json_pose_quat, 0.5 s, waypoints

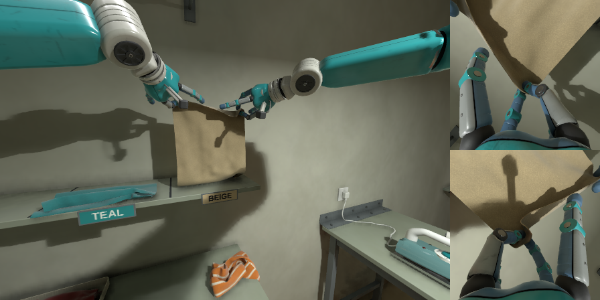R 662 -204 1398, 81 52 -28, 23 15 96, 0, tips 0 -8 120, 83 0 119, 0 5 118, -76 0 122. L 645 -4 1415, 91 -31 -28, -27 9 -96, 0, tips 0 3 124, 75 0 122, 0 -4 127, -75 0 122. Base. Head -15 8. Camera 166 -24 1333, 96 -26 -14, -26 -97 0
{"right": {"position": [0.662, -0.204, 1.398], "rotation": [0.288, 0.382, 0.702, 0.527], "gripper": 0.000, "thumb": [0.000, -0.008, 0.120], "index": [0.083, 0.000, 0.119], "middle": [0.000, 0.005, 0.118], "ring": [-0.076, 0.000, 0.122]}, "left": {"position": [0.645, -0.004, 1.415], "rotation": [0.348, -0.466, 0.651, -0.488], "gripper": 0.000, "thumb": [0.000, 0.003, 0.124], "index": [0.075, 0.000, 0.122], "middle": [0.000, -0.004, 0.127], "ring": [-0.075, 0.000, 0.122]}, "base": [0.000, 0.000, 0.000], "head": [-0.261, 0.139]}

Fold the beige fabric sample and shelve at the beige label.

{"right": {"position": [0.638, -0.208, 1.373], "rotation": [0.273, 0.369, 0.714, 0.528], "thumb": [0.000, 0.013, 0.104], "index": [0.084, 0.000, 0.118], "middle": [0.000, -0.022, 0.094], "ring": [-0.076, 0.000, 0.121]}, "left": {"position": [0.623, -0.007, 1.389], "rotation": [0.337, -0.460, 0.661, -0.487], "thumb": [0.000, -0.028, 0.097], "index": [0.076, 0.000, 0.121], "middle": [0.000, 0.044, 0.082]}}
